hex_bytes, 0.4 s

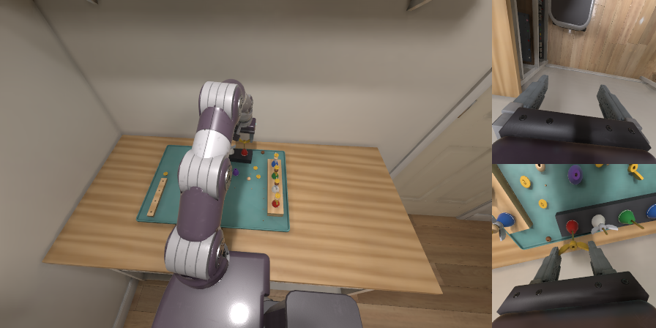R -7 648 651, 2 98 21, -99 0 14, 53. L -468 517 -132, 0 100 0, -7 0 -100, 94. Base. Head -86 52. Camera 1592, 0 79 61, 100 0 0

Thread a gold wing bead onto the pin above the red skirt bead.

81980D84B800800800764800800800800800800000800800800800800
